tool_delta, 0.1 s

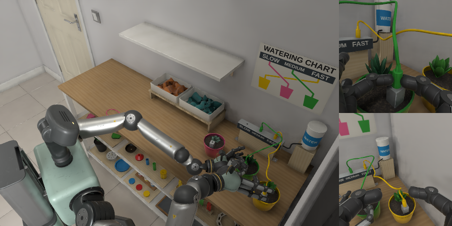R 276 813 560, 88 23 41, 42 0 -91, 36, tips 0 -28 129, 23 103 129, 0 26 131, -23 102 129. L 317 988 720, 100 1 5, 5 0 -100, 8, tips 0 16 129, 23 -77 145, 0 -10 131, -23 -78 145. Base. Camera 1107, -2 68 74, 100 3 0

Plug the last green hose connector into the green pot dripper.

R500500501500500500501t500499500i500500500m500500500r500500500 L499500501500500500503t500502500i500500500m500498500r500500500 B500500500
